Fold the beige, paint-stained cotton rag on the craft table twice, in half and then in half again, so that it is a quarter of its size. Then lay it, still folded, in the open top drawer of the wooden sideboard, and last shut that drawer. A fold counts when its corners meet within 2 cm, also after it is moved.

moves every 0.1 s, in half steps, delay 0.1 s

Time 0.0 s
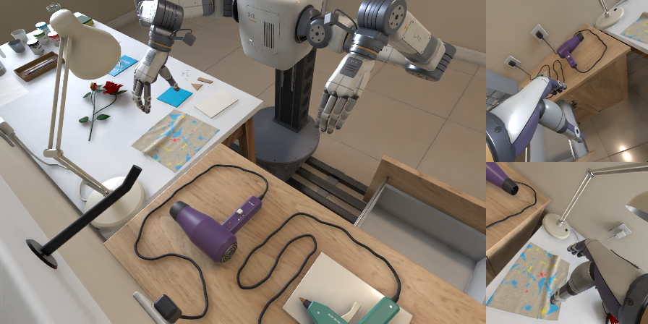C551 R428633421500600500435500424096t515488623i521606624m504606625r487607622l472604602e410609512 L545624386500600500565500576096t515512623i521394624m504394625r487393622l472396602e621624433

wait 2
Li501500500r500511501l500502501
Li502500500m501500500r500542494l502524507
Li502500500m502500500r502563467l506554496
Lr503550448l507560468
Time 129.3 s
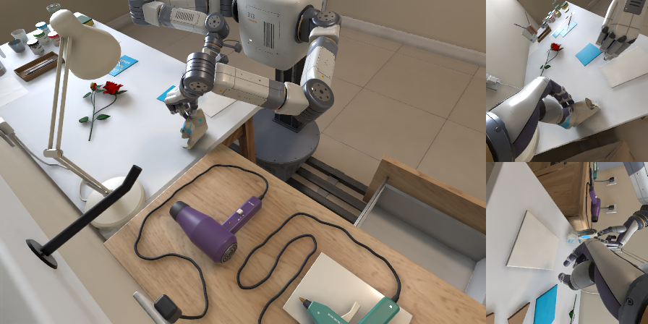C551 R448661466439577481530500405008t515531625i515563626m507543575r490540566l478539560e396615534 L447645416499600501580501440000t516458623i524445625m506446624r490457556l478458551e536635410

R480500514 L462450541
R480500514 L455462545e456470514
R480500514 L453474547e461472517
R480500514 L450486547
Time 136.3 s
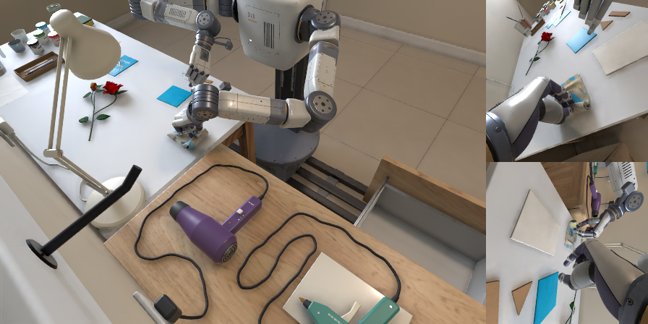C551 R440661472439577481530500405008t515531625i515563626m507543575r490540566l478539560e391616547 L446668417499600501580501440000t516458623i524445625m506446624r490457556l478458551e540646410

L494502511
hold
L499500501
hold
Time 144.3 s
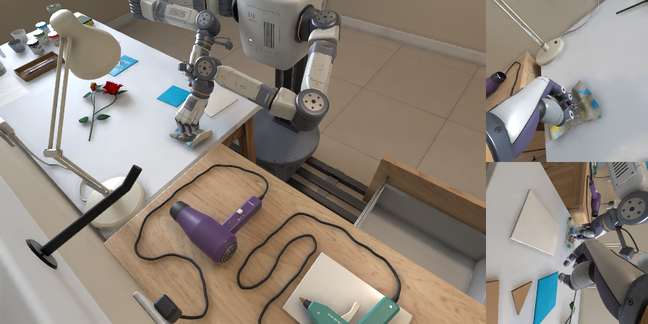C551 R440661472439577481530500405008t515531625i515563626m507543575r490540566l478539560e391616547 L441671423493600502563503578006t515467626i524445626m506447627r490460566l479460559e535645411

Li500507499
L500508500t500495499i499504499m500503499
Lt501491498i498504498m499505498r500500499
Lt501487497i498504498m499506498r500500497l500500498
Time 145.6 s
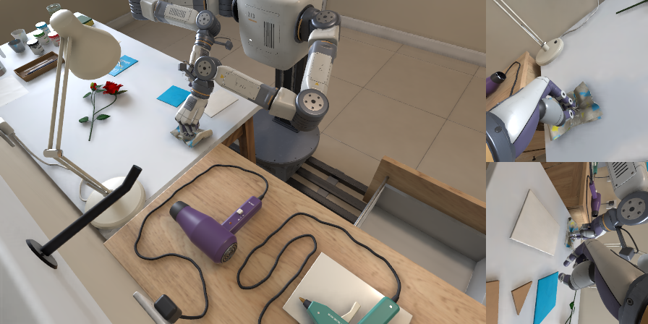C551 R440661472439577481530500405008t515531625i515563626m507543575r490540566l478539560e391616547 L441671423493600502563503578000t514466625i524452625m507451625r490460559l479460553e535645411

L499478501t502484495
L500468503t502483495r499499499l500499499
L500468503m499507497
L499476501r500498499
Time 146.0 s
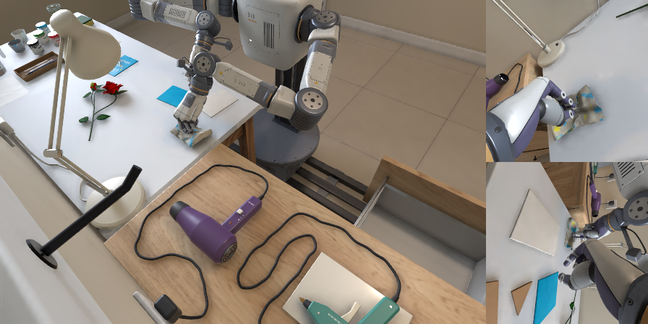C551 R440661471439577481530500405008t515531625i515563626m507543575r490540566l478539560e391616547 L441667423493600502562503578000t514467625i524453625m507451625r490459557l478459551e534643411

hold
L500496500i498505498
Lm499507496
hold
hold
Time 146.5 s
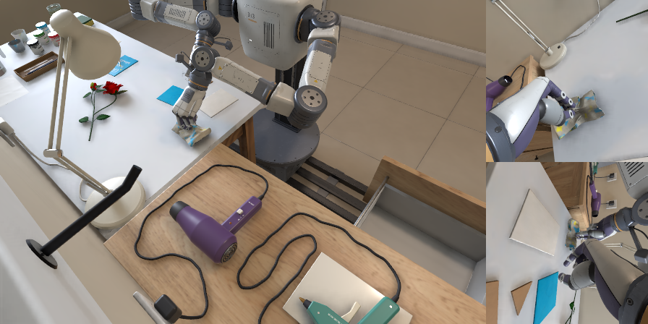C551 R440661471439577481530500405008t515531625i515563626m507543575r490540566l478539560e391616547 L441663423493600502562503578000t514467625i524453625m507451626r490457556l478458551e533642411

R494498497499504493500t500493500i500507500 L500502500501502501500
R488496490499510482500t500491500i500509500 L501504499503500503500m499507497
R478492482497516467500 L500506497504500504500
R471490475496522457500 L500508497507500507500
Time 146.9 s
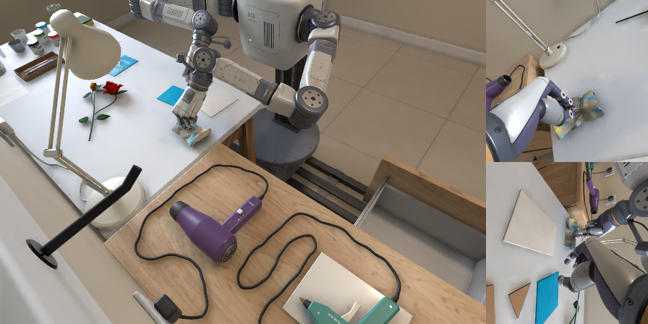C551 R438660470445582483525497403018t515524625i515570626m507543575r490540566l478539560e391617549 L441664423491600504563503578000t514467625i524453625m507451626r490457556l478458551e534642411

R465490475494524450500 L503510497507500507500
R465490472493524449500 L503510497507500507500e519508496
R465490472494526450500 L500510497508500509500e519506496
R467492471494526450500 L500510497508500509500e520512498
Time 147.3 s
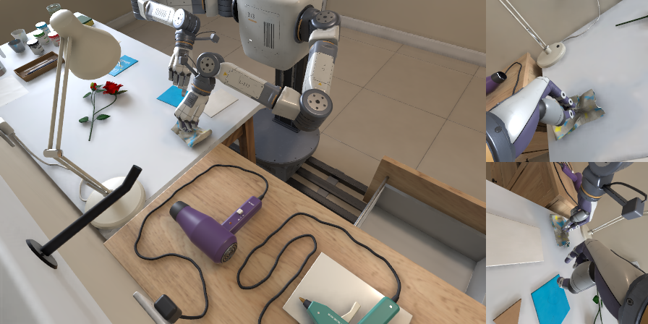C551 R433659465475596487505488401021t515522625i515572626m507543575r490540566l478539560e389621558 L441666423486599509563502578000t514467625i524453625m507452626r490457556l478458551e537645411

R471496467494524450500 L502508496507500507500
R476502462493524452500 L503506497505500509500
R479506457493524452500 L501508499508500509500
R482508454494524450500 L501508499508500509500
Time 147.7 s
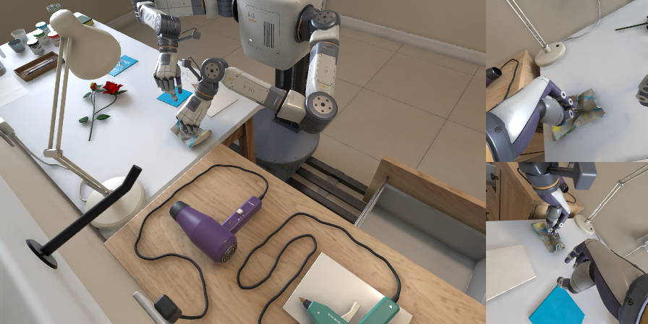C551 R428658457508598485481487403021t515522625i515572626m507543575r490540566l478539560e389626561 L441667423480597513563502578000t514467625i524453625m507452626r490457556l478458551e541647410

R483510453494524450500 L502508496507500507500
R483510453493526452500 L502506496507500507500
R490512452494522459500 L501506499507502507500
R499514452497518465500 L501506499505502506500
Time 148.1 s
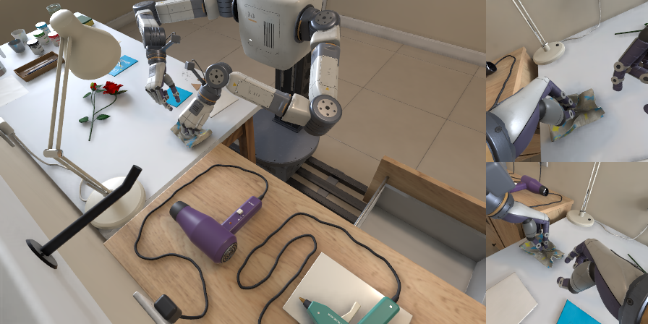C551 R426660446540589477460494408021t515522625i515572626m507543575r490540566l478539560e389632559 L441669422475595519563501578000t514467625i524453625m507452626r490457556l478458551e545650410

R510516449496512476500
R520518451496508484500
R520516460497504491500
R512512472499504496500
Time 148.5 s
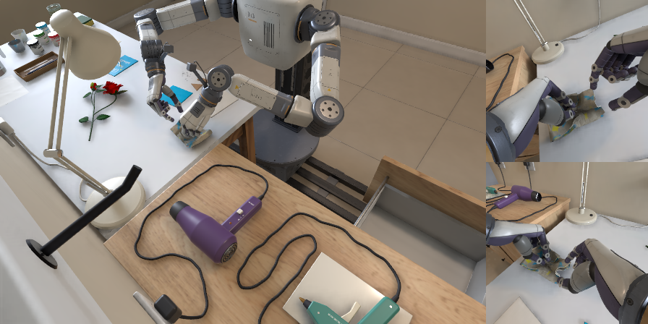C551 R429663436552581472453499412021t515522625i515572626m507543575r490540566l478539560e390637551 L441669422473594521563501578000t514467625i524453625m507452626r490457556l478458551e547651410

R506504486500502497500
hold
R500500500
hold
Rt501497500i500503500 L500500500499500501500
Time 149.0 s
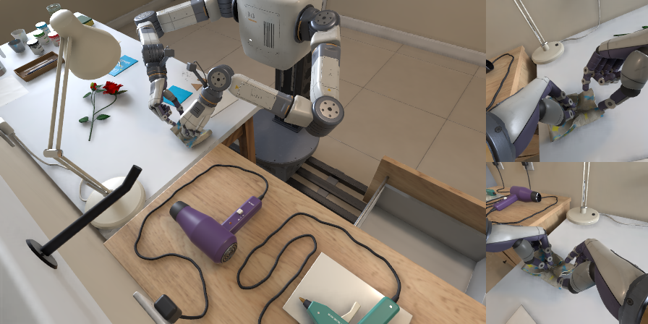C551 R430664433553580471452500412021t515522625i515572626m507543575r490540566l478539560e391638547 L441669422473594521563501578000t514467625i524453625m507452626r490457556l478458551e547651410

R506502500497508500500 L500500500497500506500
R511504500497516500500t500497500 L501500501496500507500
R513512496499516499500 L501500501496500507500
R513518493499510499500
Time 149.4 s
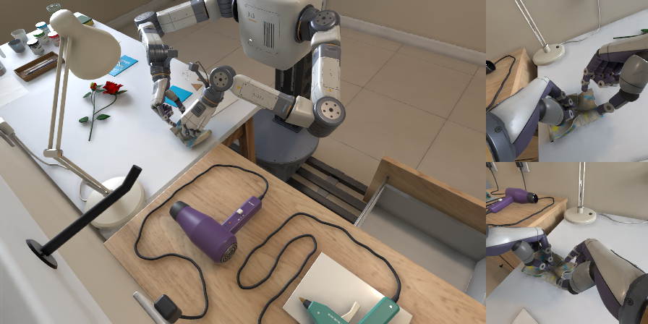C551 R432665433551579466446499416025t515519625i515575626m507543575r490540566l478539560e391639548 L441669422470593519563505577000t514467625i524453625m507452626r490457556l478458551e548652411

R510524490
R507522490
R504522493 L500500500499500501500
R502518496
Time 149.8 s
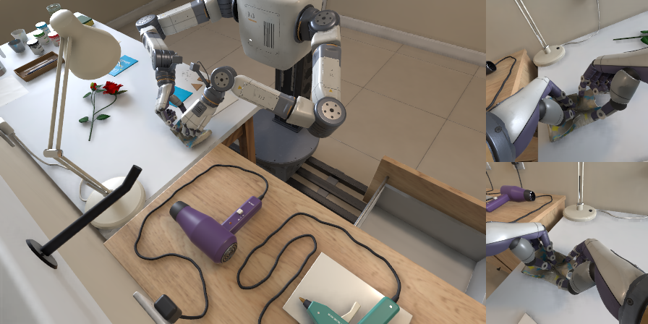C551 R433669431550579465443499418026t515519625i515575626m507543575r490540566l478539560e392642546 L441669422468593518563506577000t514467625i524453625m507452626r490457556l478458551e548653411

R499514496
R497512497
hold
hold
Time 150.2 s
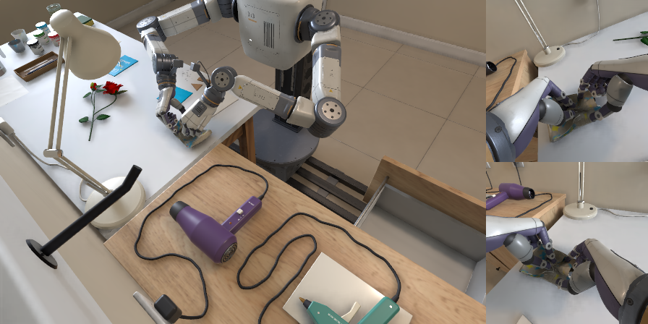C551 R433672430550579464443499418026t516518625i515575626m507543575r490540566l478539560e393643545 L441669422468593517563507577000t514467625i524453625m507452626r490457556l478458551e549653411

Rt499501499
Rt498501499
Rt498496499i499505499 L500500500
Rt497485499i499517499
Rt497482499i499519499
R500504500t498483499i500516499
Rt498489499 Lt502483495
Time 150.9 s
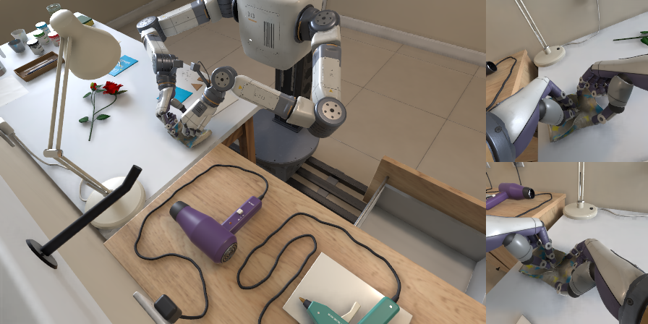C551 R433672430550579464443499418044t516507624i515588625m507543575r490540566l478539560e393643545 L441669422468593517563507577000t514466625i524453625m507452626r490457556l478458551e549653411

Rt498494500i501499501
Rt499507501i501490501m500500499
Rt500520501i501480501m500500497r500501498l501500498
Rt500531499i501472499r500500497
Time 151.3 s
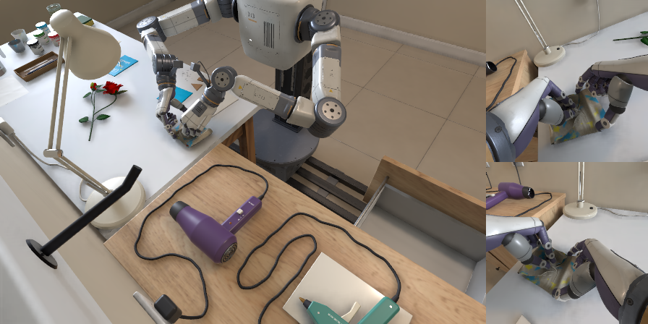C551 R433672430551579465443499418054t516499624i515592625m507543574r490540566l478539560e393643545 L441669422468593517563507577000t514466625i524453625m507452626r490457556l478458551e549653411

Rt500531496i502474496m500500497r500500497l501500497
Ri501484496m500500497r500500497
R499502499t499509498i500493498m500500497r500500497l501500498
Rt499500501i499501501m500500497r500500497l500500498
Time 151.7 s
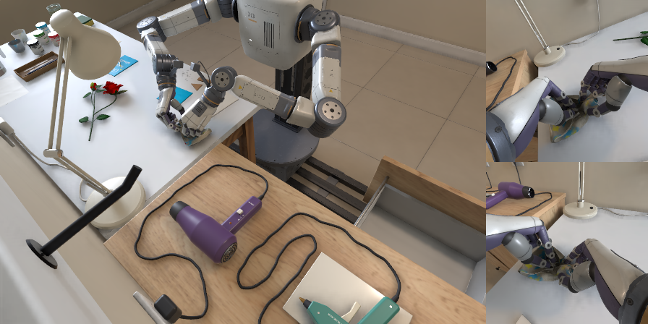C551 R433672430550579465443499418005t517532621i517561622m507543570r490540563l479539557e393643545 L441669422468593517563507577000t514466625i524453625m507452626r490457556l478458551e549653411

Rt499497502i499503502m500500497r500500497l500500498
Rt498496502i499503502m500500497l500500498
R499502499m500501498r500501499l500501498
Rm500501500r499502500l500501500
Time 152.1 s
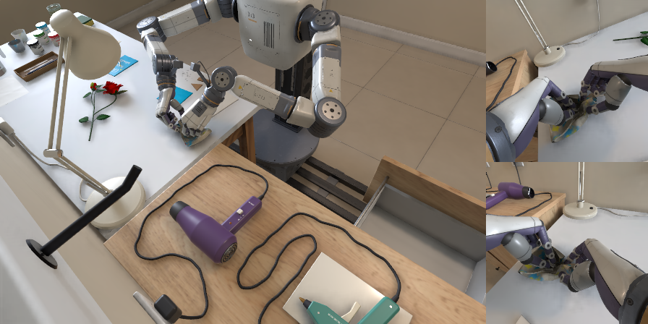C551 R433672430550579464443499418006t517532622i516563624m507544566r490540559l479539554e393643545 L441669422468593517563507577000t514466625i524453625m507452626r490457556l478458551e549653411

Rm500500502r499501501l500500501
Ri500501500m500499503r500500502l500500502
Rt499498501m500499504r500500503l500499502
Rt498497501r500500503l501499502
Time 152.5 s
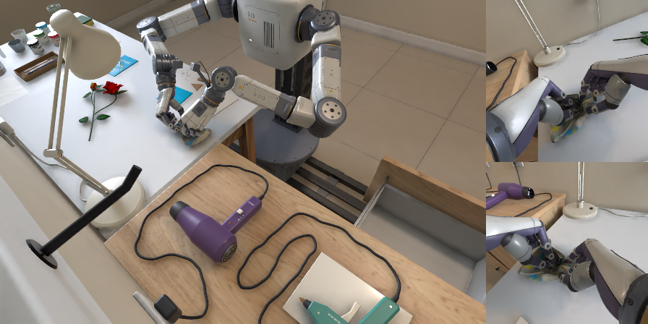C551 R433672430550579464443499418007t517531623i516564624m507543568r490541560l478540555e393643545 L441669422468593517563507577000t514466625i524453625m507452626r490457556l478458551e549653411

Rm500500503l501500502
Ri499501501r500500502
Rl500500501
Rt498494501i499504501m499501501l500500501
R501502499t499488501i500511500m499500502r500500502l500500502
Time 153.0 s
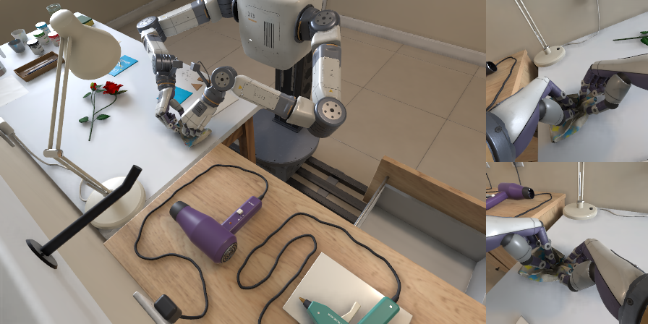C551 R433672430550579464443499418009t516530624i515565625m507543571r490541564l479540557e393643545 L441669422468593517563507577000t514466625i524453625m507452626r490457556l478458551e549653411

Rt499484501i500515500
Rt499485500i500512500m500500502
R501502501t498488500r500499501l500499501
Rt497491500
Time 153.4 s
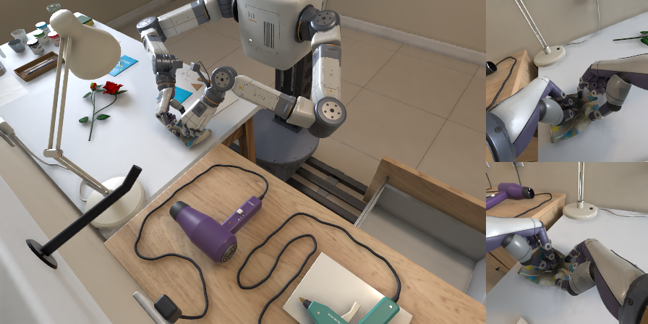C551 R433672430550579464443499418031t517516624i515579625m506543574r490541566l479540559e393643545 L441669422468593517563507577000t514466625i524453625m507452626r490457556l478458551e549653411

Rt497494500
hold
Rt497498499
Rt497499499
Rt497500500
Rt497501500
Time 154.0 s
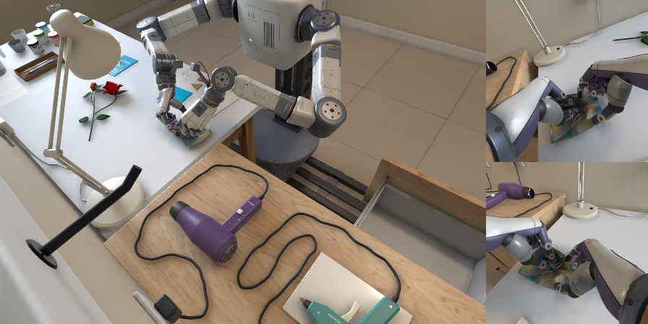C551 R433672430550579465443499418037t516510624i515580625m506543574r490540566l478539560e393643545 L441669422468593517563507577000t514466625i524453625m507452626r490457556l478458551e549653411

Rt498502500i500499500
Rt499507500i500494500m500500499r500500499l501501499
R499504499t500512500i501490499m500500497r500500497l501500497 L500498500
Rt499503501i500502500m500500501r500501500l501500500 L501492499
Rt498499500m500500501r500500501l500500501 L503484497
R500504500t497496500m500500502 L506478495
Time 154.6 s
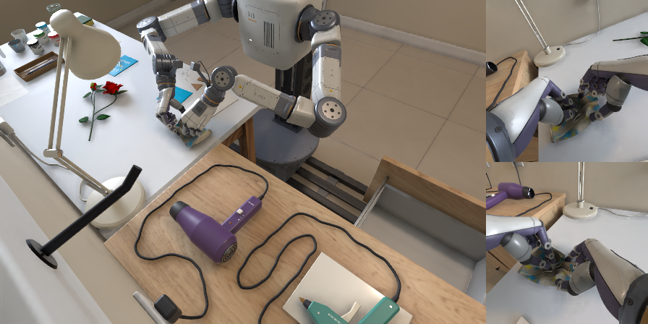C551 R433672430551579465443499418027t517517624i516574625m506543573r490540564l479539558e393643545 L441668422468593517563507577000t514466625i524453625m507452626r490457556l478458551e549652411

L506476495
Rt496496500 L506476495
Rt496496500 L506478495
Rt495496500 L504480496
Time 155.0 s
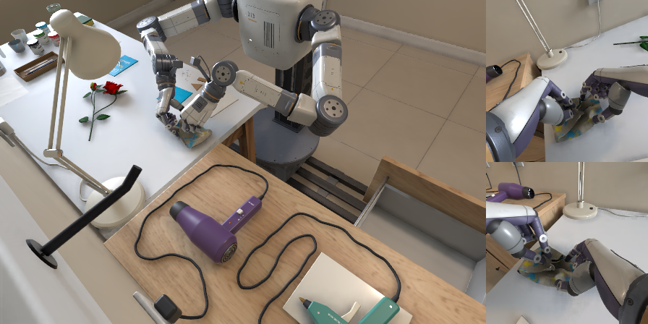C551 R433672430550579464443499418032t517515624i515580625m506543574r490540566l479539560e393643545 L442663421468593517563507577000t514466625i524453625m507452626r490457556l478458551e549650410

Rt495496500 L502482496
L500490497
Rt495496500
hold
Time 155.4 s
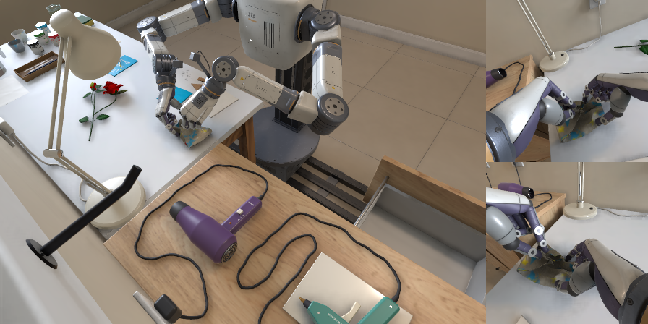C551 R433672430551579464443499418033t517514625i515580625m506543574r490540566l479539560e393643545 L443660421468593517563507577000t514466625i524453625m507452626r490457556l478458551e549648409

Rt494496500
hold
R500502500t494497499
R500494500
R500484500
R499474501t497500500
R494470505t502502500
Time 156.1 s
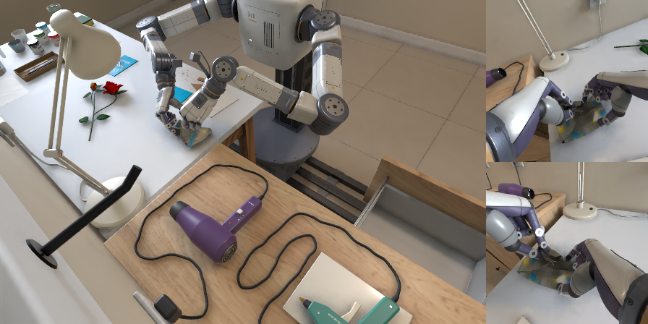C551 R433670430551579465443500418037t511510624i515580625m506543574r490540566l479539560e393642545 L443660420468593517563507577000t514466625i524453625m507452626r490457556l478458551e549648409

R488472514t504503501
R484478518e492480521
R484484515
R488488511
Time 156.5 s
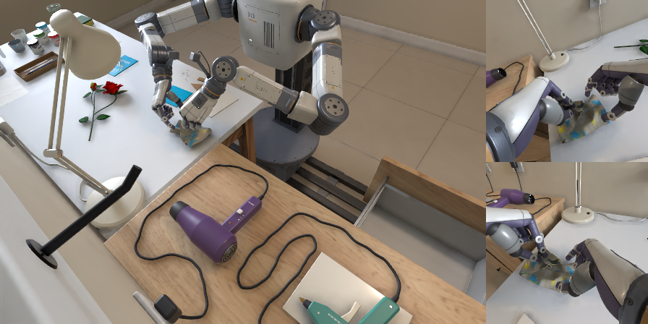C551 R431665432550579464443499418034t514513625i515580625m506543574r490540566l479539560e391639547 L443660421468593517563507577000t514466625i524453625m507452626r490457556l478458551e549648409

hold
hold
hold
R503506500501506501500t501504500i500495500
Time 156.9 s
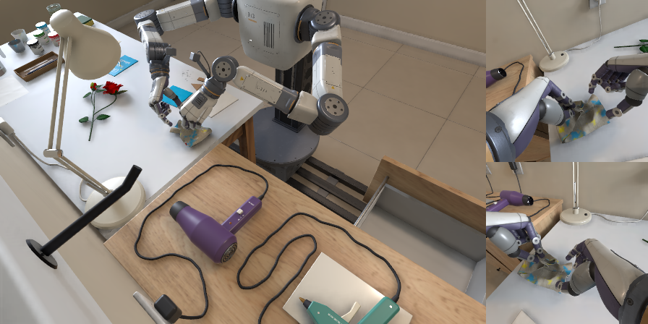C551 R429663434550579464443499418034t514513625i515580625m506543574r490540566l479539560e391638549 L443660421468593517563507577000t514466625i524453625m507452626r490457556l478458551e549648409

R503514500501510501500
R503520500504514502500
R501522499504516502500t500507499i500492499m500500499r500500499l500500499
R504522499503514503500t500501500i499500500m500501500r500501500l501500500
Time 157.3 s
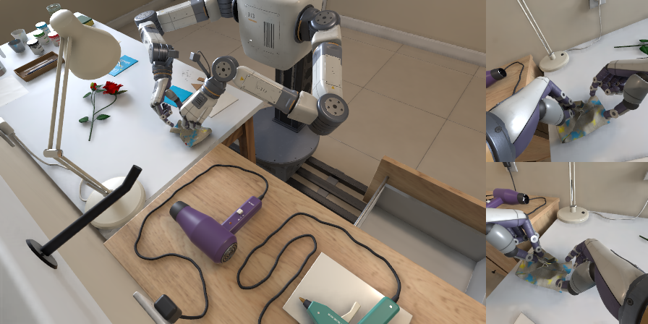C551 R430666434547580463438500421028t515517625i515576626m506543574r490540566l479539560e391639548 L443660421468593517563507577000t514466625i524453625m507452626r490457556l478458551e549648409

R503520500501510501500i500502500m500501500r500500501l501500500
R500518500m500500501r500500501
R500516500t500499500i500501500
R500512500
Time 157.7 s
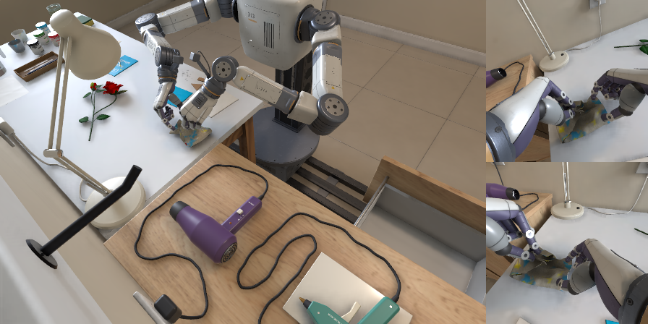C551 R430670434544581460432500426027t515518625i515576625m506544574r490540566l479539559e392641547 L443660421468593517563507577000t514466625i524453625m507452626r490457556l478458551e549648409

R500510500
hold
hold
hold
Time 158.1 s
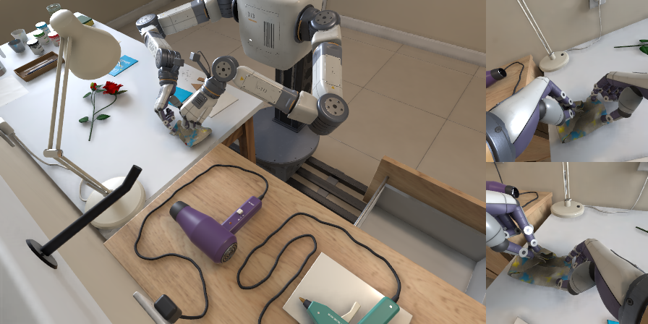C551 R430672434544581460432500426027t516518625i515576625m506544575r490540566l479539559e392642547 L443660421468593517563507577000t514466625i524453625m507452626r490457556l478458551e549648409

R497504497t499491500i500509500
R495504494t499489500i500510500
R496504493t499489499i500510499
R496504496t498493499i499506500
hold
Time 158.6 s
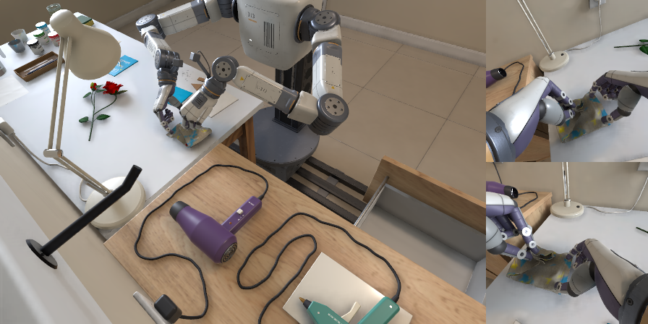C551 R429672433544581460432500426039t516510624i515584625m506544575r490540566l479539559e392642547 L443660421468593517563507577000t514466625i524453625m507452626r490457556l478458551e549648409

hold
Rt499501500i500501500
R500504500503502500500t500510500i500492500m500500498r500500498l500500499
Rt500519499i501483499m500500497r500500497l500500497
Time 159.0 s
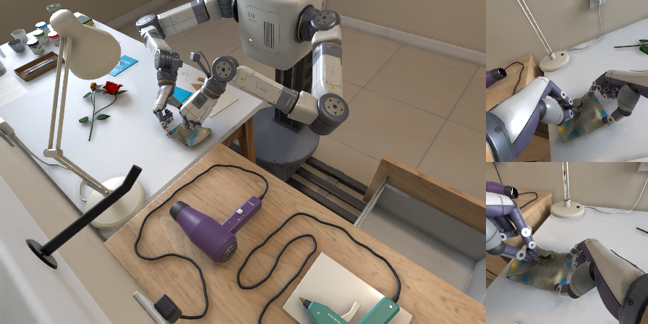C551 R429672432544581460432500426042t515508624i515585626m506544575r490540566l479539559e392642547 L443660421468593517563507577000t514466625i524453625m507452626r490457556l478458551e549648409

Rt501523498i501478498m500500497r500500497
Rm500500497r500500497l501500497
Rt500508499m500500497r500500497
Rt499504500m500500497r500500497l500500498
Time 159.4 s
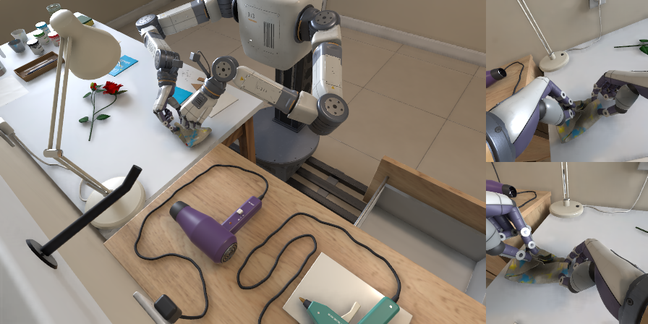C551 R429672432543581460432501427009t517530622i517564624m506544571r490540562l479539556e392642546 L443660421468593517563507577000t514466625i524453625m507452626r490457556l478458551e549648409

Rt499500501i499500500m500500497r500500497l500500498
hold
Rt499496501i499504501r500500499
R499500499t499488502i499511502m500500502r500500503l500500503
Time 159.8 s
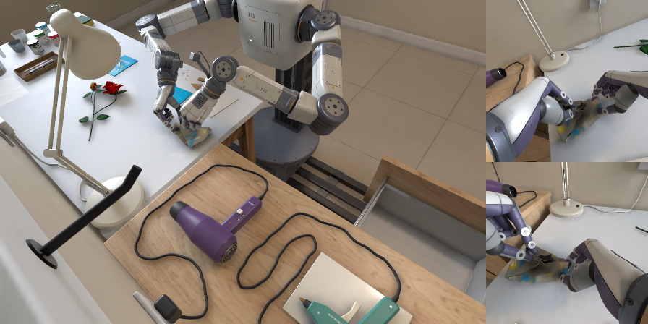C551 R429672433543581461432501427007t516532623i516563624m506544567r491540559l479539554e392642546 L443660421468593517563507577000t514466625i524453625m507452626r490457556l478458551e549648409

Rt499482502i499516502r500500504l500499503
Rt498483501i499515501m500498504r500499503l500499503
Rt499487500i500512500m500500506r500500502l500500502
Rt499492499i500509499r500500502
